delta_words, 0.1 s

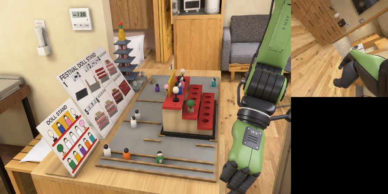R 153 428 409, -36 93 10, -25 0 -97, 21, tips 15 21 124, 15 72 125, 6 44 74, -10 40 66. Base. Camera 592, -3 45 89, 100 7 0

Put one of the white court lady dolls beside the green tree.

R left 17 down 5 away 9 tipaway 2 cw 4 tipright 1 close 1t500501500i500500500m500500500r500500500
